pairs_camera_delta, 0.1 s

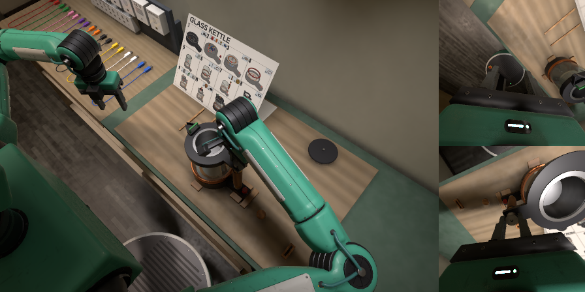R 52 44 787, 7 51 86, -61 -66 44, 27. L -321 -122 842, 6 51 86, 99 4 -10, 59. Base. Camera 916, -6 -51 -86

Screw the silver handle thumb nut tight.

R: position x=+0 y=+0 z=+0 rotation rx=+1.0 ry=+9.6 rz=+16.2 grip=-4 | L: position x=+0 y=+0 z=+0 | base forward=+0 left=+0 turn_left=+0.0
